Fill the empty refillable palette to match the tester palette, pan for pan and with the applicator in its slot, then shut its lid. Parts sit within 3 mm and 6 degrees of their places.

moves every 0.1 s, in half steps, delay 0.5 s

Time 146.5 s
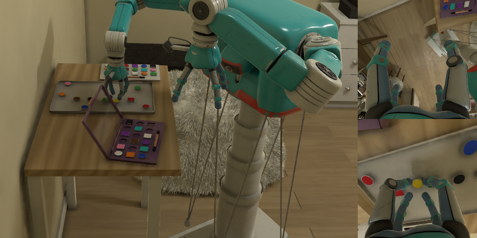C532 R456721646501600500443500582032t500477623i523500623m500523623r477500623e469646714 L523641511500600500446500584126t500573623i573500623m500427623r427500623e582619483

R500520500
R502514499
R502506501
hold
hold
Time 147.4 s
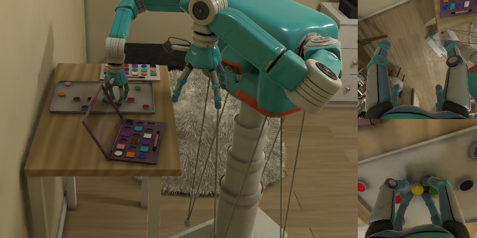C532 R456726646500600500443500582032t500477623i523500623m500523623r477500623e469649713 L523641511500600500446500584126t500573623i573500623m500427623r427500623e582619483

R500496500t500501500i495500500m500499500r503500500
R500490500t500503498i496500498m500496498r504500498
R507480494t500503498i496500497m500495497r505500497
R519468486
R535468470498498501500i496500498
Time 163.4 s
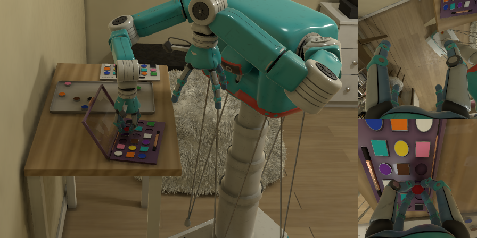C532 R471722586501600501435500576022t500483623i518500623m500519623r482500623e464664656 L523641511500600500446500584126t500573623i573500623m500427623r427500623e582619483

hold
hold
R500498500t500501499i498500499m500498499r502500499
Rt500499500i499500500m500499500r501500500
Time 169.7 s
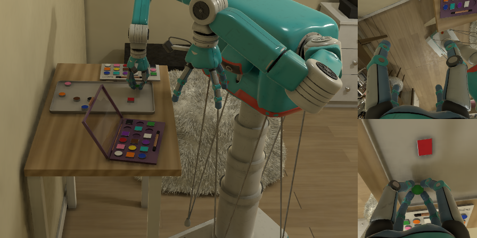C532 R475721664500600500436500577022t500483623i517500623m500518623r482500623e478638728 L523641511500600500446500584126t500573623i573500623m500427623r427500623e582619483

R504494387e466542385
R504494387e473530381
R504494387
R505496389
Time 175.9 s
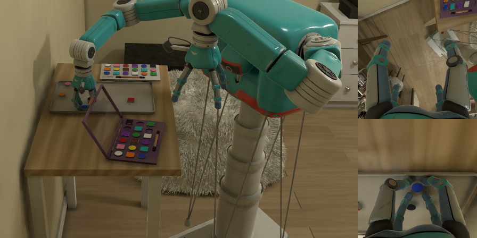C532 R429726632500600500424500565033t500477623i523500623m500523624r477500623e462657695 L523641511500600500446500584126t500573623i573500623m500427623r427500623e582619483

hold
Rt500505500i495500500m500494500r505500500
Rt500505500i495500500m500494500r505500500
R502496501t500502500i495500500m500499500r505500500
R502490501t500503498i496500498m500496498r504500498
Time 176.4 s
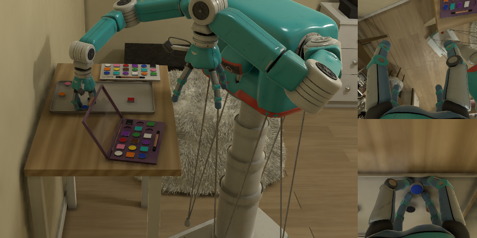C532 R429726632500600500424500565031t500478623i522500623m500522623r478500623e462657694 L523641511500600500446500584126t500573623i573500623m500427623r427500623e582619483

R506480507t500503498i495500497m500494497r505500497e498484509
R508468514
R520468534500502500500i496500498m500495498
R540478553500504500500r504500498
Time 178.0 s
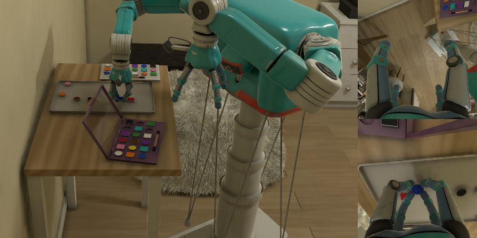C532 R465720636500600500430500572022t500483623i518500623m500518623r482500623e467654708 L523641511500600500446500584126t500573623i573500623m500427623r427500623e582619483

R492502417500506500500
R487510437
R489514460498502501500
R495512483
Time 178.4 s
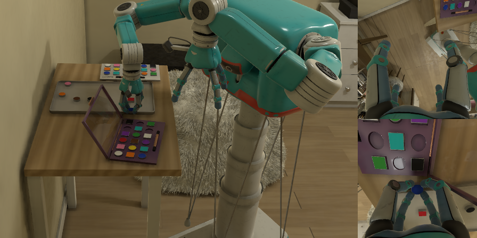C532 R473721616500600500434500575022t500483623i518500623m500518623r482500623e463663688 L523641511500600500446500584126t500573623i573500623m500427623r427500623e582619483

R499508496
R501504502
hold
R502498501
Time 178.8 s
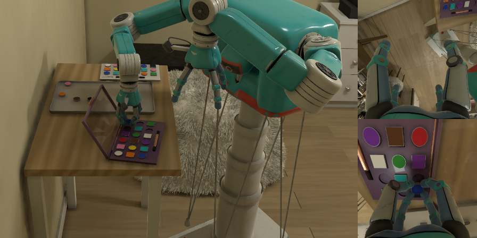C532 R471723602501600500436500577022t500483623i518500623m500518623r482500623e463666674 L523641511500600500446500584126t500573623i573500623m500427623r427500623e582619483

hold
hold
hold
R501498502t500502499i498500499m500497499r502500499
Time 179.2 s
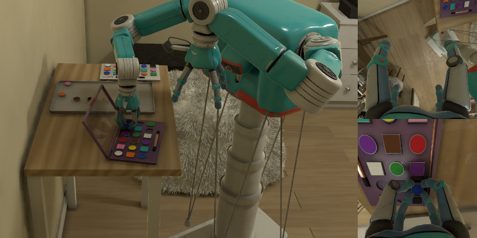C532 R471725601500600500436500577022t500483623i518500623m500518623r482500623e463667673 L523641511500600500446500584126t500573623i573500623m500427623r427500623e582619483

Rt500501500i499500500m500499500r501500500
R500496500t500498500i502500500m500502500r498500500
R499492498t500497500i503500500m500503500r497500500
R500492492t500496500i504500500m500504500r496500500
R498492486t500496500i504500500m500504500
R498494486
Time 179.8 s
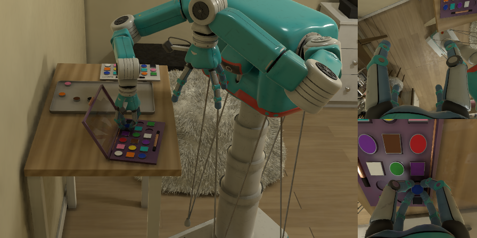C532 R471725601501600500436500577022t500482623i518500623m500518623r482500623e463667674 L523641511500600500446500584126t500573623i573500623m500427623r427500623e582619483

R500494492
R501488498
R501482502
R503474510
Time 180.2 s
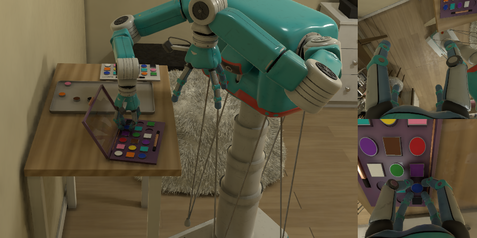C532 R470724600501600500436500577030t500478623i522500623m500522624r478500623e463667672 L523641511500600500446500584126t500573623i573500623m500427623r427500623e582619483

R506470521e491480519
R511468549500498500500
R512472575500496500500
R506484596500494500500
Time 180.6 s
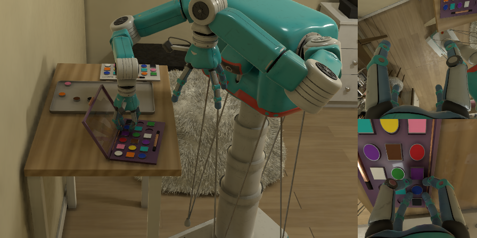C532 R470723599500600500436500577033t500477623i523500623m500524624r477500623e463666671 L523641511500600500446500584126t500573623i573500623m500427623r427500623e582619483

R492494608500494500500
R476498608502494499500
R462498602
R444498592500496500500
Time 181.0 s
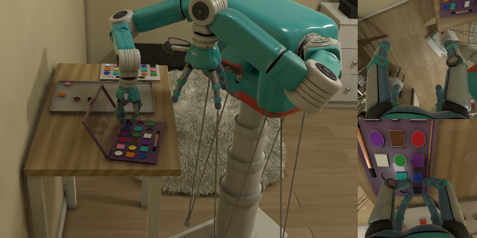C532 R472717608500600500435500576033t500477623i523500623m500524624r477500623e461662680 L523641511500600500446500584126t500573623i573500623m500427623r427500623e582619483

R427496582500494500500
R415494569500494500500e516458543
R410494556500494500500
R403496547
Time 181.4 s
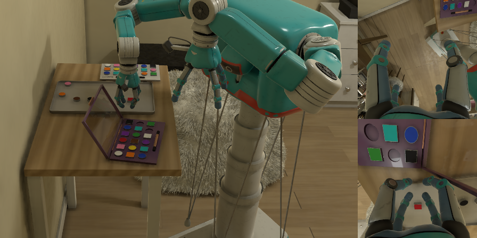C532 R466717631500600500432500573033t500477623i523500623m500524624r477500623e465656703 L523641511500600500446500584126t500573623i573500623m500427623r427500623e581619483

R399496540500496500500
R393496534501494502500
R395498525501494502500
R395500519500494500500
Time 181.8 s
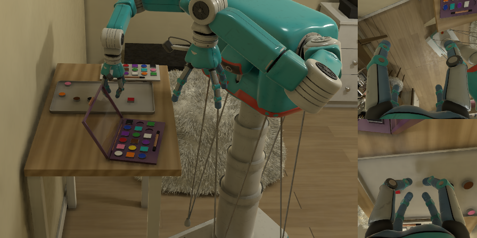C532 R448716645500600500429500570033t500477623i523500623m500524624r477500623e468647714 L523641511500600500446500584126t500573623i573500623m500427623r427500623e582619483

R400500513500494500500
R415504509501496502500
R435510503501496502500
R461510502
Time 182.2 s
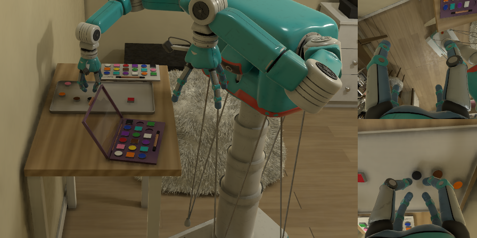C532 R426717652500600500427500568033t500477623i523500623m500524624r477500623e467648710 L523641511500600500446500584126t500573623i573500623m500427623r427500623e582619483

R480508503
R492506502
R498502501501500502500
hold
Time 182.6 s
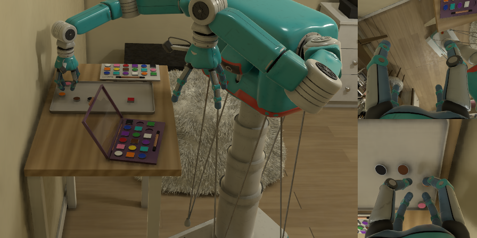C532 R407719654501600500424501565033t500477623i523500623m500524624r477500623e462651699 L523641511500600500446500584126t500573623i573500623m500427623r427500623e582619483

hold
R502506501
R502516501
R501522502
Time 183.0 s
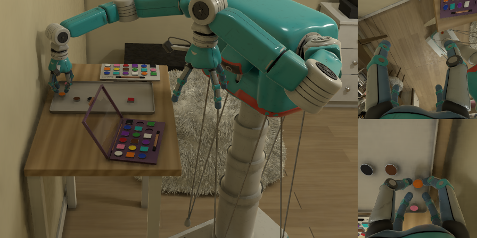C532 R404721654500600500424500565033t500477623i523500623m500524624r477500623e462653696 L523641511500600500446500584126t500573623i573500623m500427623r427500623e582619483

R501520502
R500514500
R501506502
hold
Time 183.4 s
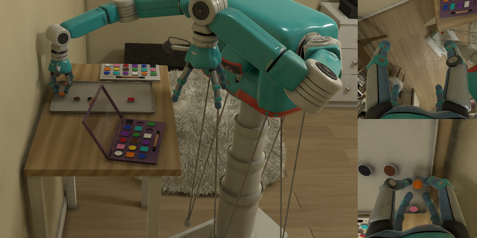C532 R404723654500600500424500565033t500477623i523500623m500524624r477500623e462654695 L523641511500600500446500584126t500573623i573500623m500427623r427500623e582619483

hold
Rt500505500i496500500m500495500r504500500
Ri495500500r505500500
Rt500506500i495500500m500494500r505500500
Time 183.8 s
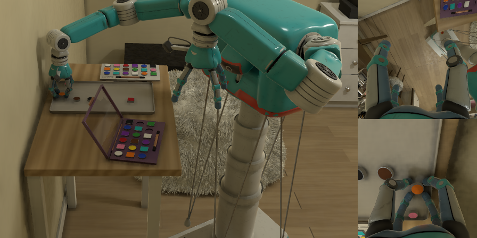C532 R404726654500600500424500565033t500477623i523500623m500523623r477500623e462655694 L523641511500600500446500584126t500573623i573500623m500427623r427500623e582619483

Rt500505500i495500500m500494500r505500500
Rt500502500i495500500m500497500r505500500
R500494500t500502499i497500499m500496499r503500499
R502488501t500504498i495500497m500495497r505500497
R515476500
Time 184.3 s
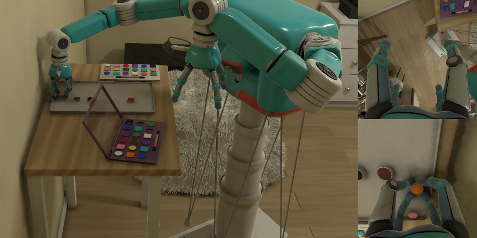C532 R404726654500600500424500565025t500481623i520500623m500520623r480500623e462655694 L523641511500600500446500584126t500573623i573500623m500427623r427500623e582619483

R531466500
R560470500500502500500r504500498e515474554
R585480499500504500500e522476564
R600490495500506500500e525480562
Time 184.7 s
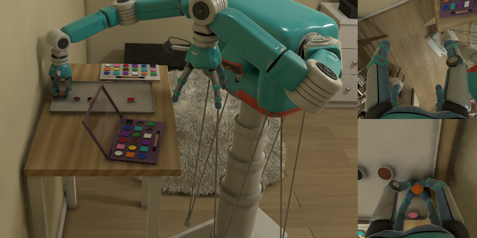C532 R404726654500600500424500565023t500482624i518500624m500519624r482500624e462655694 L523641511500600500446500584126t500573623i573500623m500427623r427500623e582619483

R601494489499506498500e521484546
R603496482499504498500
R604498478499504498500
R600496470500506500500
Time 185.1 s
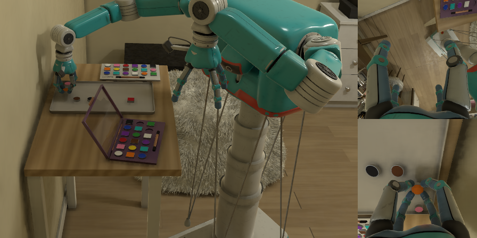C532 R413721654500600500424500565022t500483623i518500623m500518623r482500623e465651705 L523641511500600500446500584126t500573623i573500623m500427623r427500623e582619483

R596496463500506500500
R592498452499504498500
R588498445499504498500
R584496437500504500500
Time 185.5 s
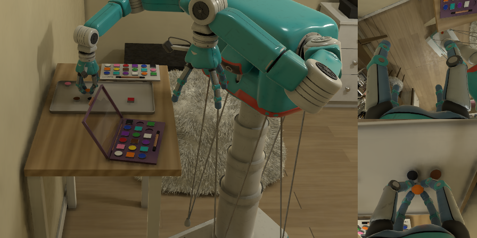C532 R432720652500600500427500568022t500483623i518500623m500518623r482500623e468648712 L523641511500600500446500584126t500573623i573500623m500427623r427500623e582619483

R580496430500504500500
R574496424500506500500e478540429
R570498416499506498500
R563496412499504498500
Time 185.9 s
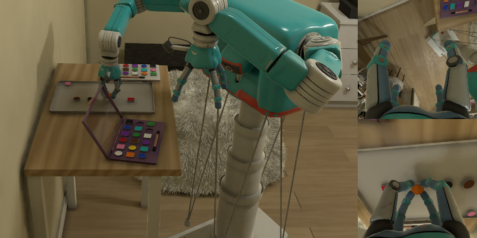C532 R455720643500600500429500571022t500483623i518500623m500518623r482500623e468652712 L523641511500600500446500584126t500573623i573500623m500427623r427500623e582619483

R560496409500504500500
R554498408500504500500
R549502414498504501500
R540506433498504501500
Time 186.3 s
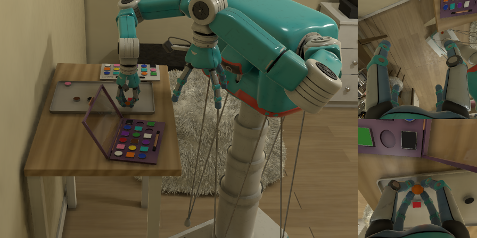C532 R472720628500600500432500574022t500483623i518500623m500518623r482500623e464661697 L523641511500600500446500584126t500573623i573500623m500427623r427500623e582619483

R528510453
R515512473500502500500e506508467
R506512490
R501508498
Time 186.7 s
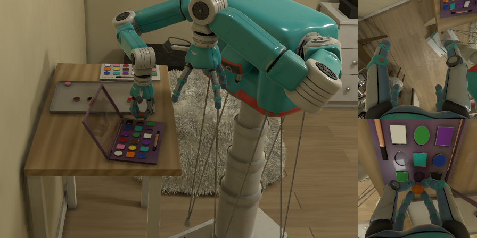C532 R485721608501600500434500576022t500483623i518500623m500518623r482500623e464669675 L523641511500600500446500584126t500573623i573500623m500427623r427500623e582619483

R501504502
R501500502
hold
hold
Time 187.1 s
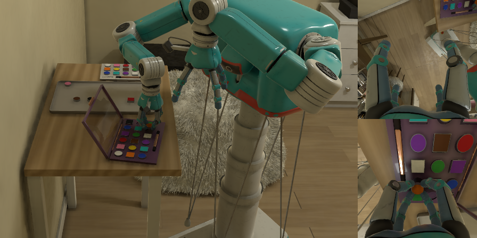C532 R490724599500600500436500577022t500483623i518500623m500518623r482500623e466672668 L523641511500600500446500584126t500573623i573500623m500427623r427500623e582619483

Rt500502499i498500499m500498499r502500499
R501498502t500499500i499500500m500499500r501500500
R500496500t500498500i501500500m500501500r498500500
R499492498t500497500i503500500m500503500r497500500
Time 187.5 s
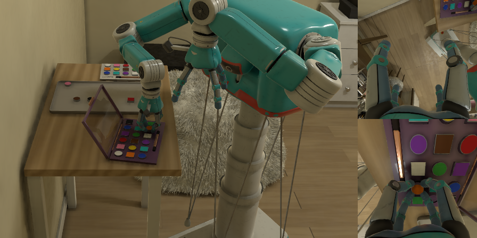C532 R490725599500600500436500577022t500483623i518500623m500518623r482500623e466672668 L523641511500600500446500584126t500573623i573500623m500427623r427500623e582619483

R500492492t500496500i504500500m500504500r496500500
R498494486t500496500i504500500m500504500r496500500
R498494486i502500500m500502500
R500494492i501500500m500501500
R499490498
R499482502
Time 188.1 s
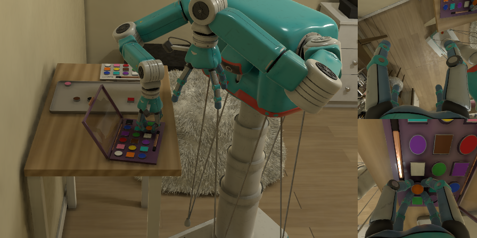C532 R490725599501600500436500577027t500480624i520500623m500520623r480500623e466672667 L523641511500600500446500584126t500573623i573500623m500427623r427500623e582619483

R496472509
R493466521
R479468545501498502500
R465474570501496502500
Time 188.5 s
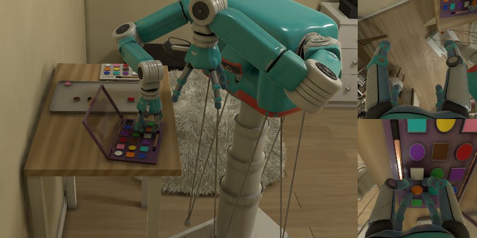C532 R489724597501600500436500577033t500477624i523500623m500523623r477500623e466672665 L523641511500600500446500584126t500573623i573500623m500427623r427500623e582619483

R454486587500496500500
R444494592500496500500e498462604
R439494596502494499500
R434492593
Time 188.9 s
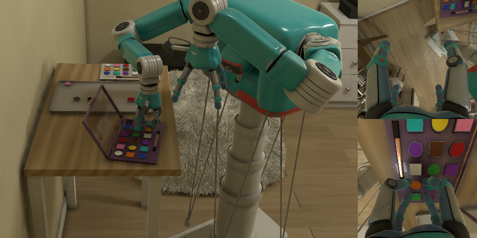C532 R487719600500600500436500577033t500477624i523500623m500523623r477500623e464668670 L523641511500600500446500584126t500573623i573500623m500427623r427500623e582619483

R431494589500496500500
R430498586500496500500
R427498582500494500500
R422498579
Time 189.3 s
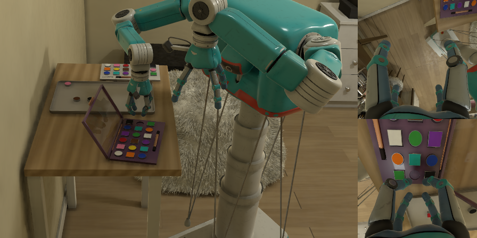C532 R476717618500600500433500575033t500477624i523500623m500523623r477500623e463661692 L523641511500600500446500584126t500573623i573500623m500427623r427500623e582619483

R419498574500496500500
R415498569500496500500
R414498565500494500500
R414498565
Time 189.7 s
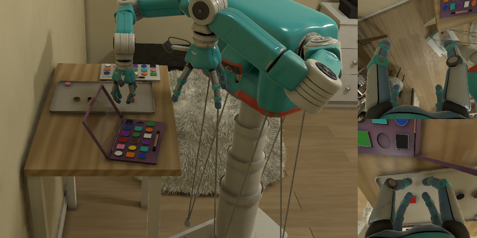C532 R461716636500600500431500572033t500477624i523500623m500523623r477500623e467652710 L523641511500600500446500584126t500573623i573500623m500427623r427500623e582619483

R414498563501496502500
R409498562501494502500e494492493
R406496559
R409498554500496500500
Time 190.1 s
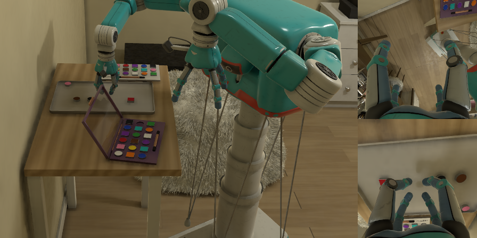C532 R442717652500600500428500570033t500477624i523500623m500523623r477500623e470646717 L523641511500600500446500584126t500573623i573500623m500427623r427500623e582619483

R423504544500496500500
R439510535501496502500
R461510523
R481508514
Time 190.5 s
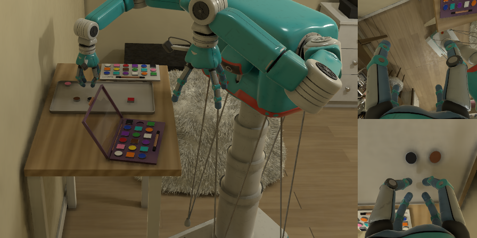C532 R423717665500600500426500567033t500477624i523500623m500523623r477500623e470645716 L523641511500600500446500584126t500573623i573500623m500427623r427500623e582619483

R494504508
R499502502
R501500502
hold
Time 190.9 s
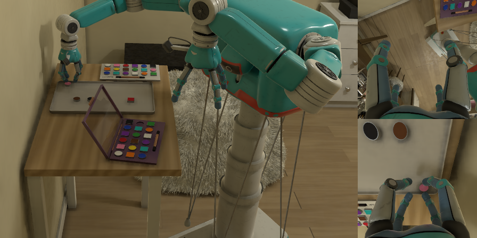C532 R407719673500600500424500565033t500477624i523500623m500523623r477500623e467649710 L523641511500600500446500584126t500573623i573500623m500427623r427500623e582619483

hold
hold
R501506502
R499516502
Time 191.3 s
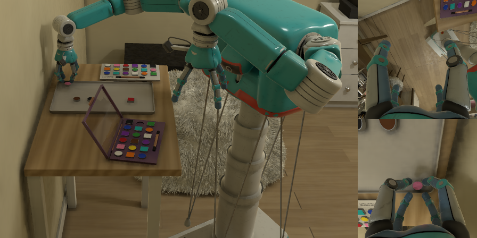C532 R405720674500600500424500565033t500477624i523500623m500523623r477500623e466649709 L523641511500600500446500584126t500573623i573500623m500427623r427500623e582619483

R501518502500498500500
R501512502
hold
R502500501
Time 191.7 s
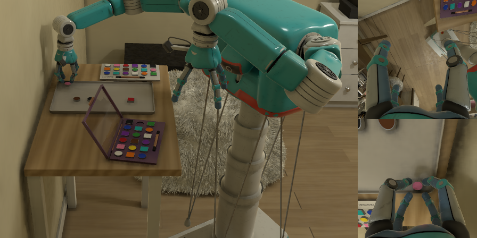C532 R405721675500600500424500565033t500477624i523500623m500523623r477500623e466650709 L523641511500600500446500584126t500573623i573500623m500427623r427500623e582619483

R502500501
R500502500
R500502500
R502502499
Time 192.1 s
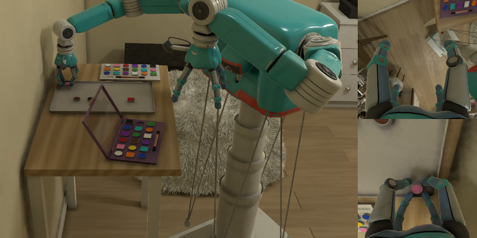C532 R405725675500600500424500565033t500477624i523500623m500523623r477500623e466652708 L523641511500600500446500584126t500573623i573500623m500427623r427500623e582619483

R502502501
hold
hold
hold
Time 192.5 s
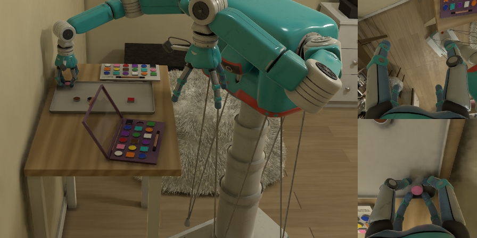C532 R405726675500600500424500565033t500477624i523500623m500523623r477500623e466652708 L523641511500600500446500584126t500573623i573500623m500427623r427500623e582619483

Rt500506500i495500500m500495500r505500500
hold
Rt500506500i495500500m500495500r505500500
R501500502t500506500i495500500m500495500r505500500
Rt500501500i495500500m500499500r501500500
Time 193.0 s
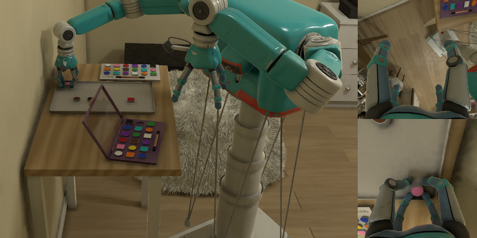C532 R405726675500600500424500565033t500477623i523500623m500523623r477500623e466653708 L523641511500600500446500584126t500573623i573500623m500427623r427500623e582619483

Rt500503499i497500499m500497499r503500499
Rt500504497i495500497m500494497r506500497
Rt500504498
Ri496500498r505500498
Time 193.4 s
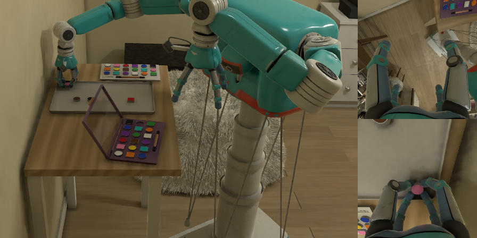C532 R405726675500600500424500565023t500483624i518500624m500519624r481500624e466653708 L523641511500600500446500584126t500573623i573500623m500427623r427500623e582619483

Rm500495498
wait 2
R502496501
R502490501
R508480498500502500500
R518468491
R540468479500502500500
